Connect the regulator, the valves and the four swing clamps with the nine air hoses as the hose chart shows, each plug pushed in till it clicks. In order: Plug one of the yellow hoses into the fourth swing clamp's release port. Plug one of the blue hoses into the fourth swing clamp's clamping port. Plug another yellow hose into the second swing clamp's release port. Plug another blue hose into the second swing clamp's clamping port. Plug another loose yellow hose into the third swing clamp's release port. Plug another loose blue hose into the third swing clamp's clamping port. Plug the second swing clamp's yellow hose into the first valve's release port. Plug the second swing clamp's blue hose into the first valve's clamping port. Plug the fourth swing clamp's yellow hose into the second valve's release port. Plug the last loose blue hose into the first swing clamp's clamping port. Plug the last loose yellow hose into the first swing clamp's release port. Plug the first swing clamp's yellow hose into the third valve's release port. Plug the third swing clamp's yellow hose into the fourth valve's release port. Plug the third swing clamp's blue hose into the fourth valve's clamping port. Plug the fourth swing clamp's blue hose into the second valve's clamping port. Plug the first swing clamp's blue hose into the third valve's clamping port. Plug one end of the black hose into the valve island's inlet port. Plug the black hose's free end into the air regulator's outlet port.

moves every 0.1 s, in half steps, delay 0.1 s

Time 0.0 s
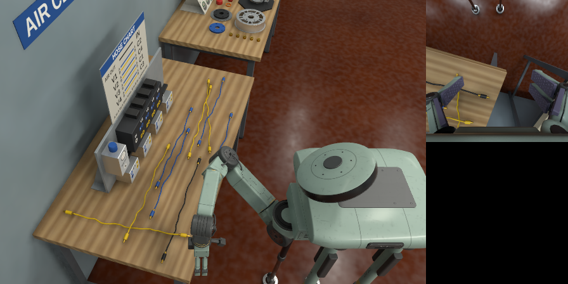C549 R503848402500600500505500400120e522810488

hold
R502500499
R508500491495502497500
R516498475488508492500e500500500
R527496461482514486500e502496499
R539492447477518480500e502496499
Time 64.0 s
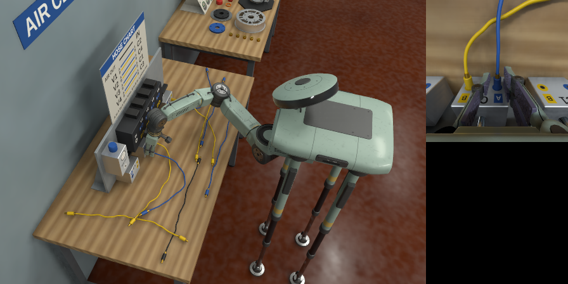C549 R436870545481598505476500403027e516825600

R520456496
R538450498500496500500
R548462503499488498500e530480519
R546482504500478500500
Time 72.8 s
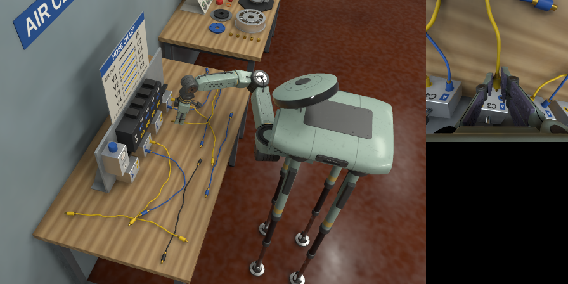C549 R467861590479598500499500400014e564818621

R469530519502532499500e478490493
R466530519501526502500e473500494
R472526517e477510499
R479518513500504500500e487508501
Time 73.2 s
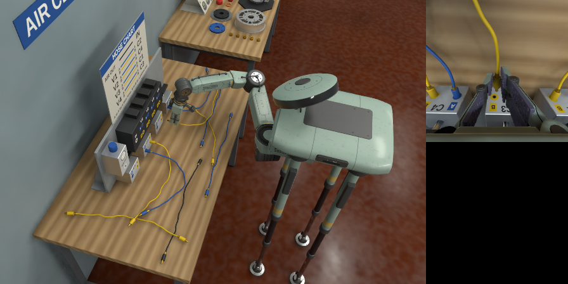C549 R461867594480598505478500402014e559817619

R488508508
R494504502
hold
hold
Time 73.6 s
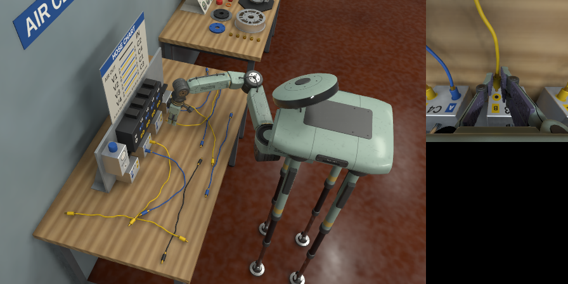C549 R458870596480598505476500403014e556818619

R500500500
hold
R498500501
R491500502
R484500503
R481500503
R483500505
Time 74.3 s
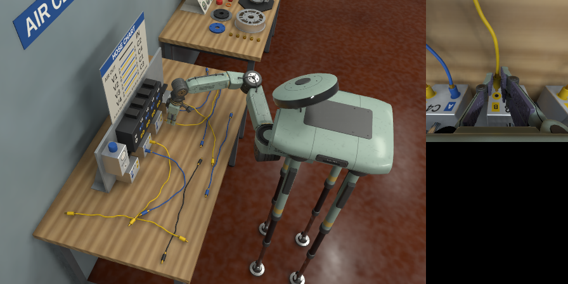C549 R456870596480598505477500403014e554819619

R484500503
R484500503500500503500
R484500503
R486500505
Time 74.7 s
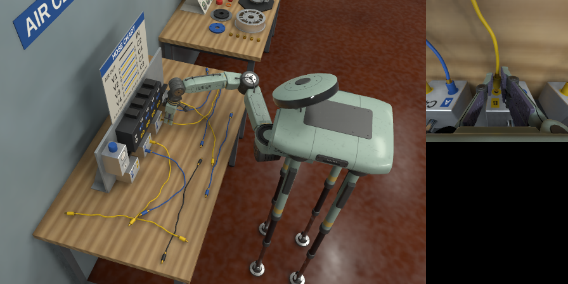C549 R453870597480598505477500403014e551820619

R484500503
R480500504
R481500503
R480500504
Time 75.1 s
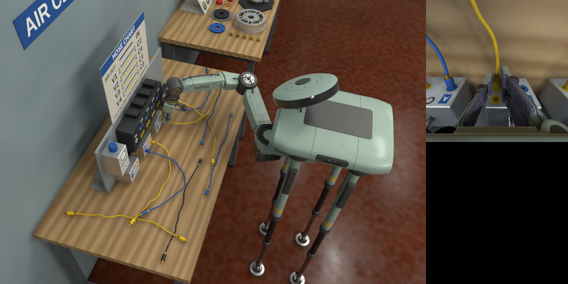C549 R450870598481598505477500403014e549820618

hold
hold
hold
R496500501
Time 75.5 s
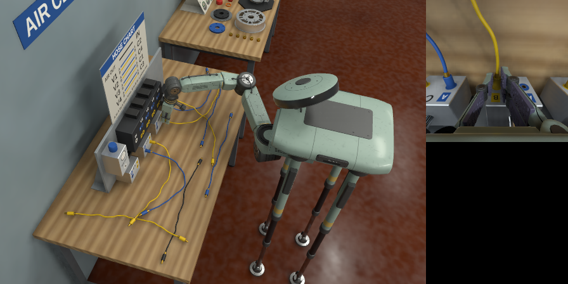C549 R449870598481598504477500403014e547820618

R500500500e508492501
R502500499
hold
hold
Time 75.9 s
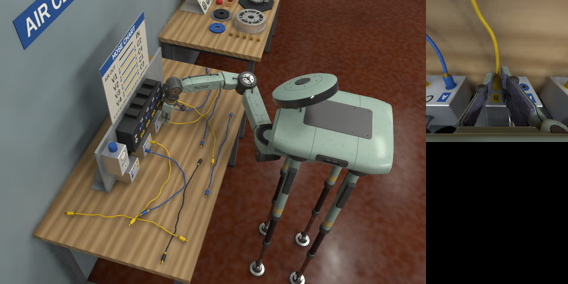C549 R449870598480598505477500403014e549819618

R500500500500500500512
hold
hold
hold
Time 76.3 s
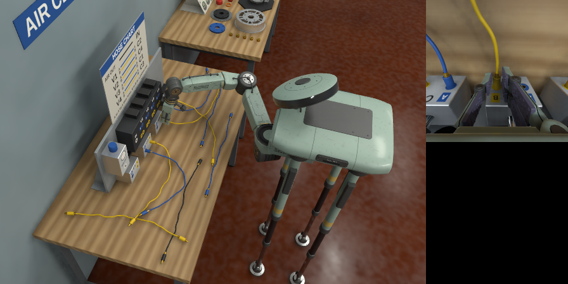C549 R449870598480598505477500403023e549819618

hold
hold
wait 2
R509478498
R520456493
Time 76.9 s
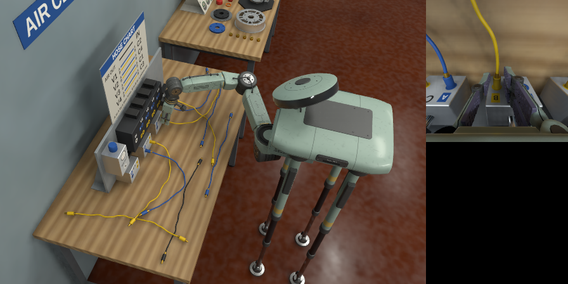C549 R449870598480598505477500403027e549819618

R533452487500496500500
R544462480500490500500
R542480479500480500500e535492506
R538494480500468500500e531502508
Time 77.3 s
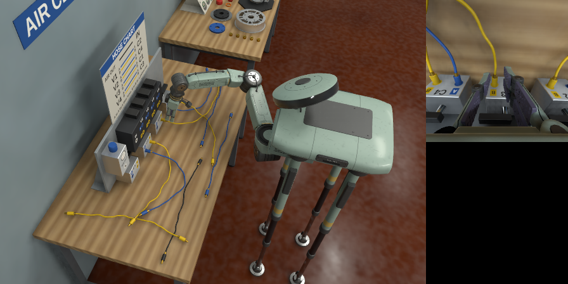C549 R456861595479598504480500402027e554816618

R534504481499462498500
R532504482499462498500
R532504482500462497500
R532504482502464499500
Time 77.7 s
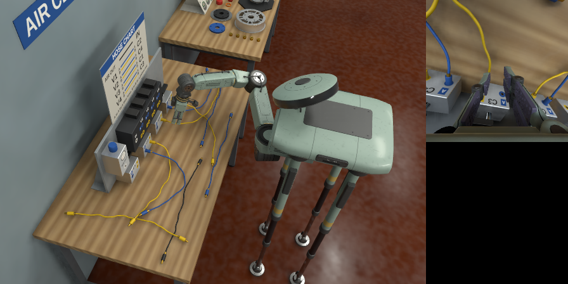C549 R464861591479598498509500400027e561818620

R531506484500464500500e521516508
R531506484499462498500e521516508
R531504484499462498500e517518507
R531504484499464498500
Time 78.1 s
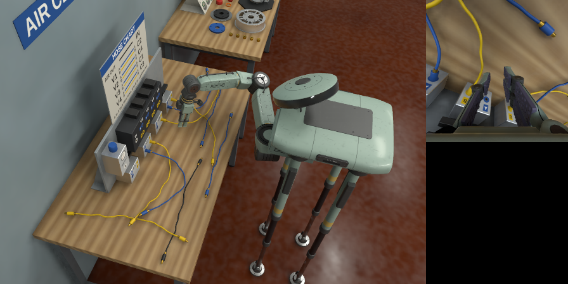C549 R471862587480598493536500407027e565822622

R532504482500464500500
R532506482500462500500
R531506484500462500500
R531504484499464498500e512516505
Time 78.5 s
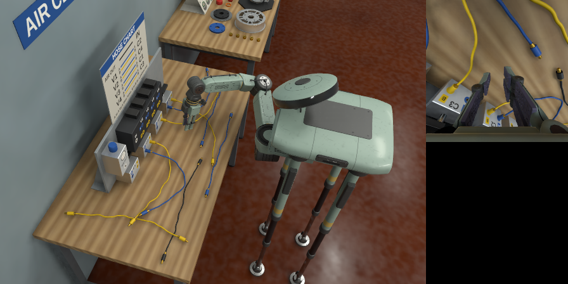C549 R478863583483598488561501420027e569827623

R532504482500464497500e511510504
R532504482500462500500
R531506484500464500500
R531504486499464498500
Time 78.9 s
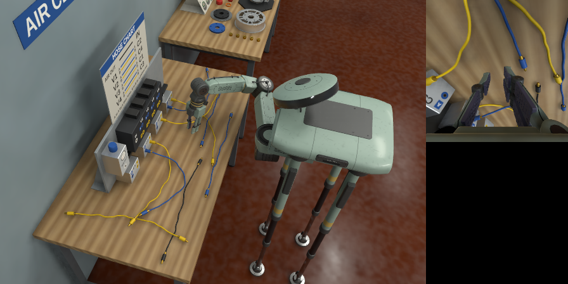C549 R485864579487598484580501440027e571831624

R531504484499462498500
R532504482502464499500e504512502
R535506482502464499500e510508502
R535504482500468500500e518494500
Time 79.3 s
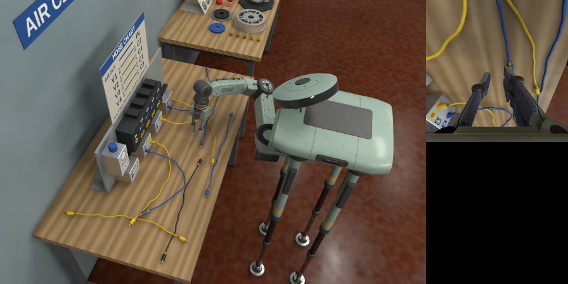C549 R492865575492598481593501464027e572835625

R529504485499480498500e523484499
R522504489499490498500e519482497
R515502492
R507500496500500500500
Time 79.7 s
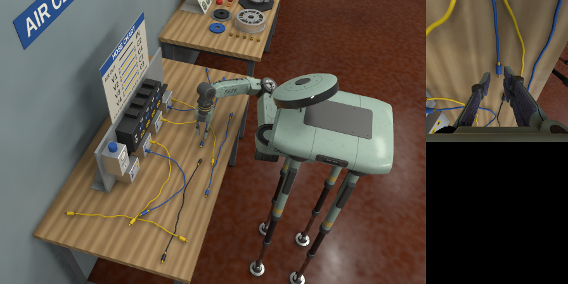C549 R498865572495598480597500478027e576833625

hold
hold
hold
R501520502500498500500
R503540503500496500500
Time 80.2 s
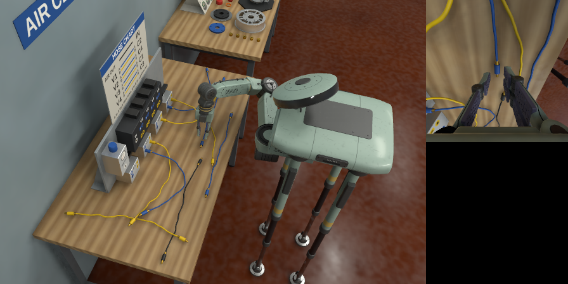C549 R498865572495598480597500477027e577833625

R503548503e511526504
R501546502500498500500e507522502
R500536500500498500500e504518502
R500526500
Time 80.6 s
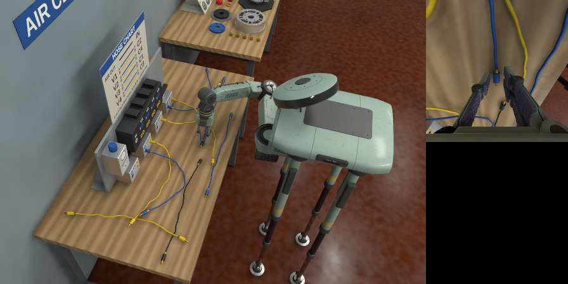C549 R499873572496598480598500479027e579838625

R501512502
hold
hold
R500502500500500500473
hold
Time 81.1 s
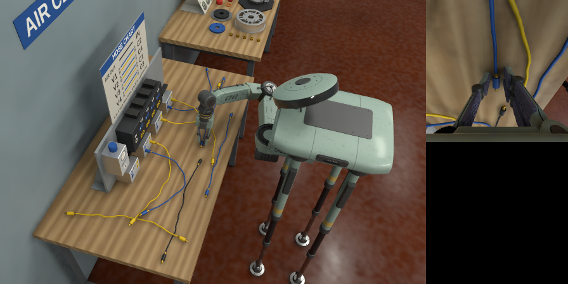C549 R499878572496598480598500480027e579840625

hold
R498502501
hold
hold
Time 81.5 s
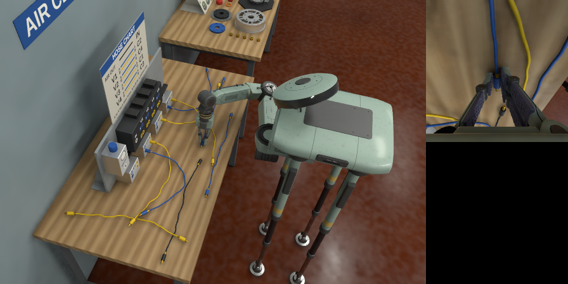C549 R499878572496598480598500480015e579840626

hold
hold
hold
hold
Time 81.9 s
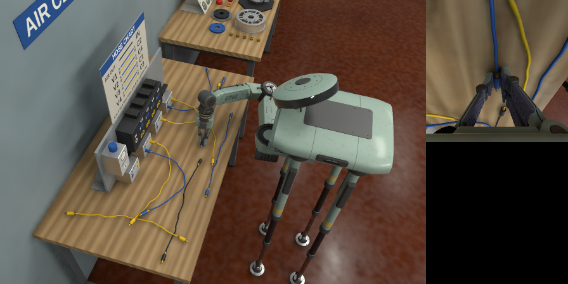C549 R499878572496598479598500480015e579840626

R493480501500502500500
R489458502500508500500
R487456501500520500500
R487466498500530500500e499466496
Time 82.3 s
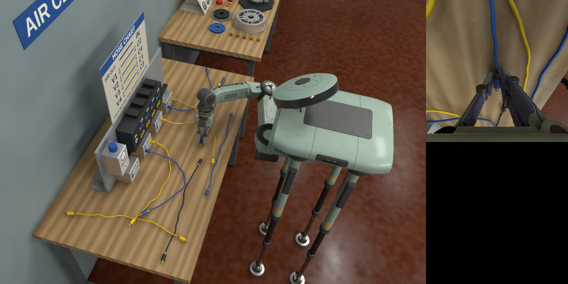C549 R498873573495598480597500477014e578838625

R487476498500536500500e503464495
R487478498500540500500e506466495
R486482496500538500500e503470495
R483484496500538500500e500470494
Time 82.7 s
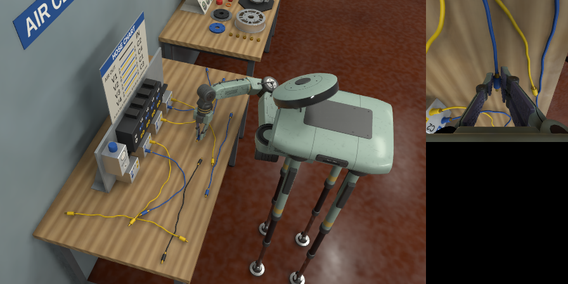C549 R495867572490598482588500453014e578831624

R482486495498538501500e499470493
R482486495498538501500
R481488493500538500500
R478490493500538500500
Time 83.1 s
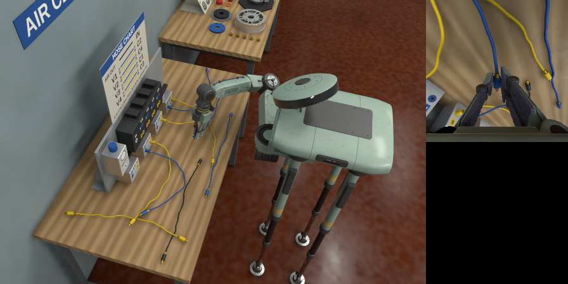C549 R491864571485598485571500430014e578824623

R475492493500538500500
R475494493501538502500e485462486
R474496491501538502500e479470489
R472496490498536501500e468496497
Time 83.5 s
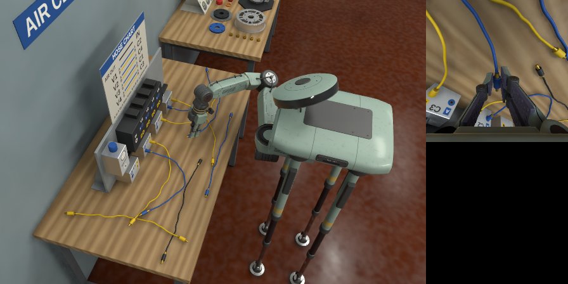C549 R486862570482598490548500412014e574817621

R468496491498538501500e462498496
R465498494500538500500e456500496
R463498498500538500500e454504496
R460498503500538500500e459496493
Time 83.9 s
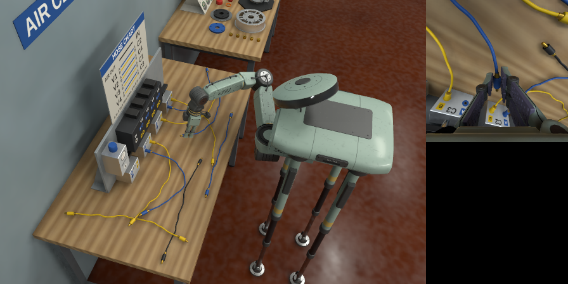C549 R479862568480598495522500402014e566815620

R458500516501538502500e462496491
R456502526501538502500e462512496
R451508541501536502500e467518499
R446518550500532500500e470510497
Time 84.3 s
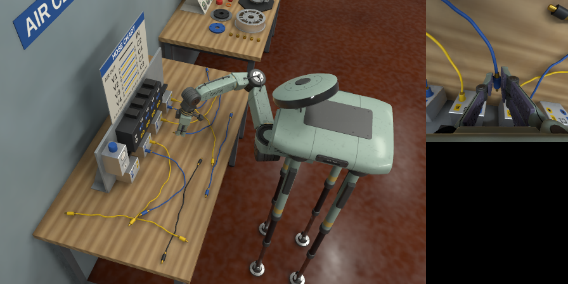C549 R470862571479598501493500400015e557816619

R443528545500522500500e469510495
R447532531501510502500e468510494
R459528517501504502500e475512496
R476518506
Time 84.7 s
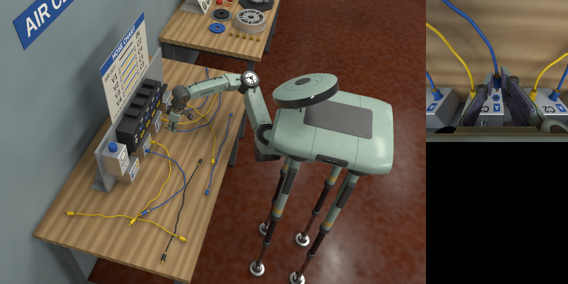C549 R458867581480598505476500403015e550819618

R487510501
R493504501
hold
hold
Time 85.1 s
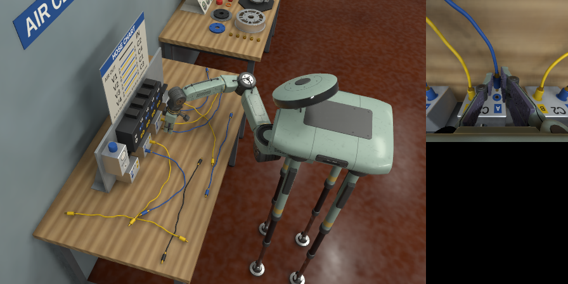C549 R454870582480598505475500403015e547820618

hold
R491500502
R483500505
R480502504
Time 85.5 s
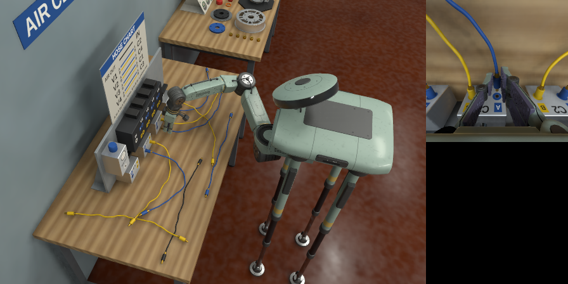C549 R453870582480598505476500403015e547821617

R481500503
R484500503501500502500
R484500503
R484500503
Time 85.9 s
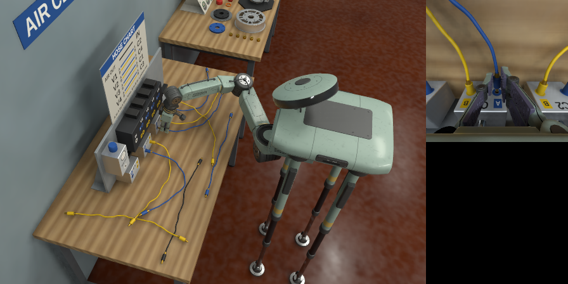C549 R449870583480598505476500403015e544821616

R484498503
R484500503
R481500503
R483500505
